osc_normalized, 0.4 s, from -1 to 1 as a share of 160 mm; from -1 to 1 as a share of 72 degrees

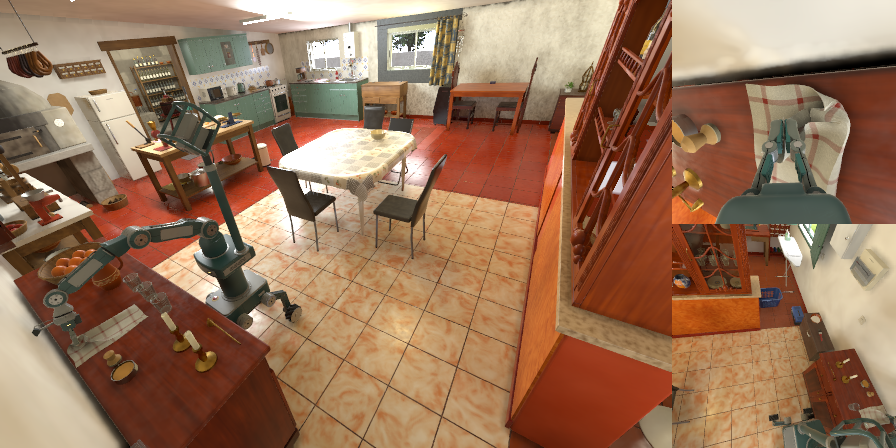R 750 115 49, 24 36 -90, 0 -93 -37, 2. Base. Camera 614 1484 1000, -64 -53 -56, -58 81 -10

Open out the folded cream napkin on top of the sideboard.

[-0.109, -0.356, 0.271, -0.119, 0.007, 0.198, 1.00, 0.000, 0.000, 0.000]
